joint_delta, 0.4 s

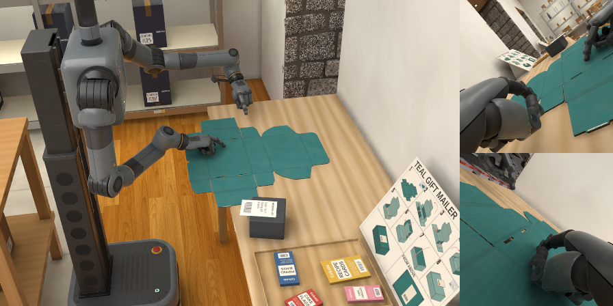R joints -5 13 -62 95 -59 -51 80, 412 69 786, 39 9 -92, 90 15 40, 0, tips 35 78 92, 30 111 120, 6 40 65, -13 38 59. L joints 25 40 -7 60 104 -81 -88, 577 306 831, 11 -42 -90, -24 87 -43, 0, tips 35 -77 95, 30 -110 121, 6 -40 65, -13 -37 59. Torso joints 699. Base. Camera 320 -1680 2021, 8 81 -57, 99 -12 -3

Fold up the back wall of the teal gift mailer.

R516512485433342506655500t500496504i500497501m500500501r500500500 L502500500497500500499500t500499499i500500501m500500501r500501501 B500500500
